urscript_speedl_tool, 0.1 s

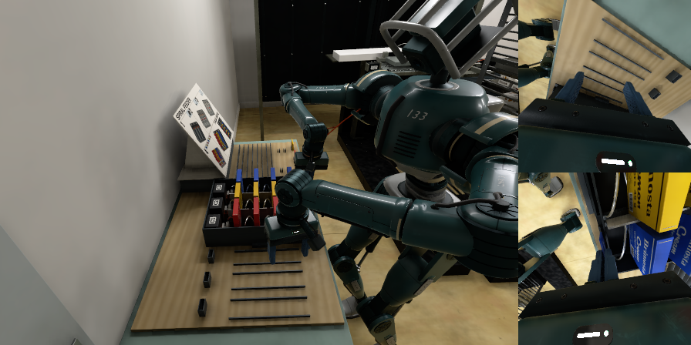R 150 583 814, -5 99 10, -100 -5 -1, 3. L 46 529 440, -4 100 5, -96 -3 -26, 72. Base. Camera 678, -3 55 84, 100 5 0

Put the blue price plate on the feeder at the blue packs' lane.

speedl(in_tool([0.001, 0.010, 0.010, 0.00, 0.00, 0.00]), a=5) # right
rq_move(255) # right
speedl(in_tool([0.000, 0.000, 0.000, 0.00, 0.00, 0.00]), a=5) # left
rq_move(89) # left
set_base([0.000, 0.000, 0.00])
